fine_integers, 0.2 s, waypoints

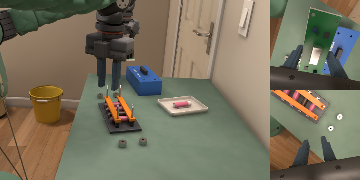R 684 -308 151, 0 0 -100, 94 -35 0, 28. L 657 81 133, 0 0 -100, 92 39 0, 57. Camera 811 -984 416, -8 92 -38, 99 11 7
68397,-30815,15130,25779,17884,-23,2847,65742,8078,13293,-17295,-26178,-43,5731

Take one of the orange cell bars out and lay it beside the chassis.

68318,-28243,14697,24348,19888,22,2847,65732,8059,13319,-17292,-26178,-46,5465
